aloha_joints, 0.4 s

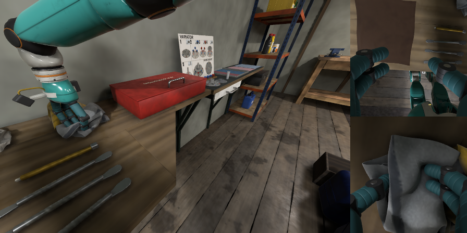R joints 89 15 -86 30 96 -73 11, 614 -65 840, 5 1 -100, 93 37 5, 40, tips 0 -28 145, 12 28 146, -12 30 147. L joints 121 72 -80 106 -69 93 -28, 429 188 1192, 21 0 -98, 0 -100 0, 50, tips 0 34 145, 12 -33 147, -12 -33 147. Torso joints 486. Base. Head -46 32. Camera 170 -64 1064, 59 -61 -53, -72 -70 0
[2.109, 1.251, -1.401, 1.857, -1.204, 1.618, -0.495, 0.40, 0.000, 0.034, 0.145, 0.012, -0.033, 0.147, -0.012, -0.033, 0.147, 1.558, 0.264, -1.507, 0.531, 1.680, -1.274, 0.190, 0.31, 0.000, -0.028, 0.145, 0.012, 0.028, 0.146, -0.012, 0.030, 0.147, 0.486, 0.000, 0.000, 0.000, -0.800, 0.557]

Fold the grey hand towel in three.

[2.111, 1.252, -1.400, 1.858, -1.204, 1.619, -0.494, 0.40, 0.000, 0.034, 0.145, 0.012, -0.033, 0.147, -0.012, -0.033, 0.147, 1.554, 0.273, -1.509, 0.549, 1.676, -1.264, 0.199, 0.00, 0.000, 0.003, 0.134, 0.012, 0.001, 0.139, -0.012, 0.003, 0.139, 0.485, 0.000, 0.000, 0.000, -0.799, 0.557]
